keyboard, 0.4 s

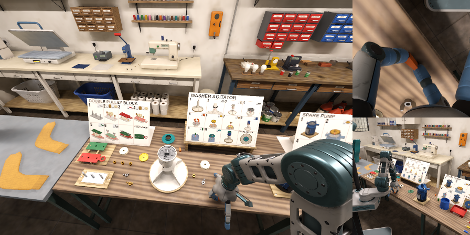R 219 757 259, 0 100 0, -100 0 -1, 18, tips 0 -19 156, 114 0 146, 0 18 157, -115 0 146. Base. Head 45 41. Camera 775, 0 66 75, 100 0 0

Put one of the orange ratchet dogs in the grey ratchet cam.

> r3 x14 index -8 0 5 ring 7 0 4
